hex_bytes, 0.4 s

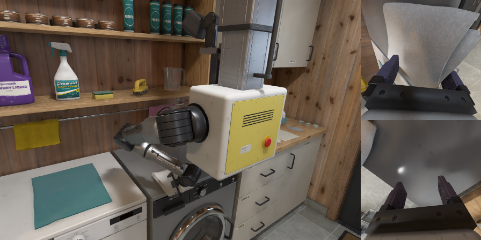R 135 521 1175, -21 98 0, 1 0 100, 71. L -4 634 899, -40 71 58, 40 70 -58, 90. Base. Camera 653, 1 31 95, 100 -4 0

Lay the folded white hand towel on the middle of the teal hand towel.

8008008008008008003EA7F67B67118068058016CC800800800
